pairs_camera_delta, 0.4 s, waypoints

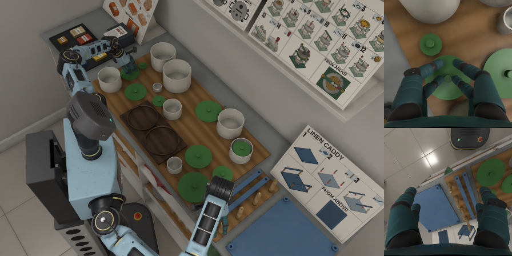R 79 306 1263, -4 56 83, -25 -81 53, 112, tips 19 -66 131, 19 66 131, -19 66 131, -19 -66 131. L -322 -320 1939, 36 44 82, 23 82 -53, 14, tips 19 16 131, 19 -15 131, -19 -16 131, -19 16 131. Base. Camera 1492, 4 -55 -83

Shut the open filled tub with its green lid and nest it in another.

R: position x=+0 y=+0 z=+0 ring ring_x=+0 ring_y=+0 ring_z=+0 | L: position x=-1 y=+0 z=+0 grip=-11 thumb thumb_x=+0 thumb_y=-8 thumb_z=+0 index index_x=+0 index_y=+5 index_z=+0 middle middle_x=+0 middle_y=+7 middle_z=+0 ring ring_x=+0 ring_y=-6 ring_z=+0 | base forward=+0 left=+0 turn_left=+0.0
